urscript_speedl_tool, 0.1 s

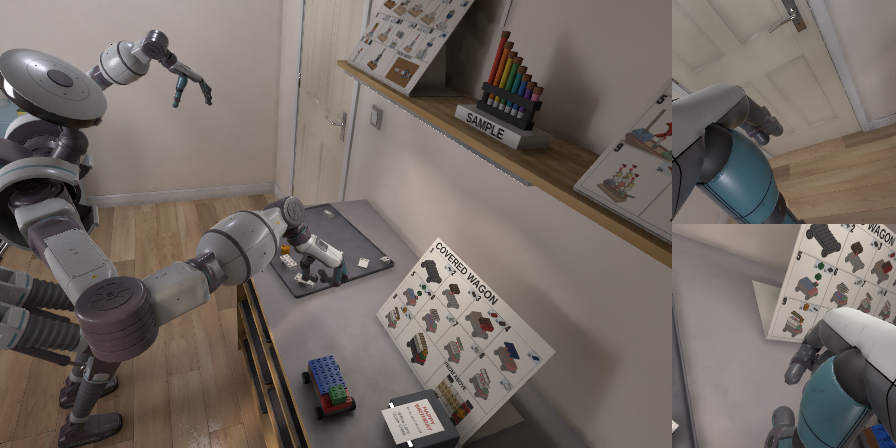R 49 757 876, 2 100 0, 98 -2 -19, 16, tips 24 33 133, 26 83 135, 9 55 92. L -548 537 1705, 0 100 0, -78 0 -62, 119, tips 21 14 152, 30 -130 154, 6 -130 154. Camera 866, 6 53 84, 99 -11 0

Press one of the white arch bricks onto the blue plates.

speedl(in_tool([0.168, -0.134, 0.011, 0.04, -0.06, 0.34]), a=5) # right
rq_move(222) # right
set_thumb([0.000, 0.000, 0.000]) # right
set_index([0.000, 0.000, 0.000]) # right
set_middle([0.000, 0.000, 0.000]) # right
speedl(in_tool([-0.001, 0.001, 0.000, 0.00, 0.00, 0.00]), a=5) # left
rq_move(0) # left
set_thumb([0.000, 0.000, 0.000]) # left
set_index([0.000, 0.000, 0.000]) # left
set_middle([0.000, 0.000, 0.000]) # left
